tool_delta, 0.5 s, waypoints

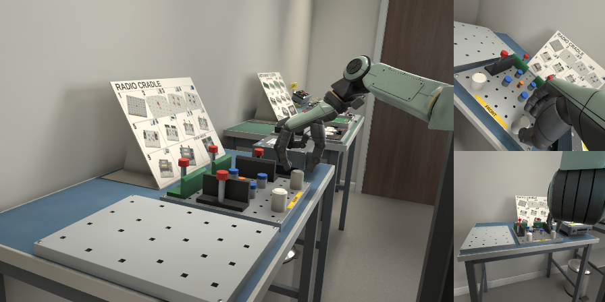R 194 251 895, -1 100 1, -97 -1 25, 36, tips 19 28 149, 30 84 150, 8 84 149, -13 48 79. Base. Camera 1157, 1 24 97, 100 -5 0

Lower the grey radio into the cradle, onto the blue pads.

R500500491500500500501t500500500i500500500m500500500r500500500 B500500500
